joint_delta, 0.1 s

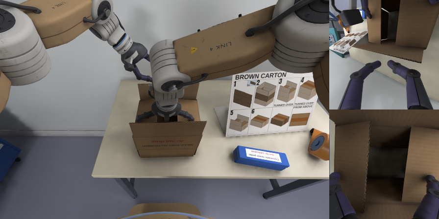R joints 110 -14 -118 84 -60 6 -83, 419 -3 184, 27 1 -96, 3 -100 0, 126, tips 0 -100 128, 0 99 131. L joints 100 -2 -106 28 -64 47 48, 547 35 286, 4 -58 -81, -5 81 -58, 14, tips 0 16 146, 0 -15 147. Torso joints 551. Base. Head 0 50. Camera 95 1 636, 64 0 -77, 0 -100 0

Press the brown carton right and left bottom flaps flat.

R484502490497512489495500t500509506i500491506 L501497489495507511505501t500500500i500499500 B500500500
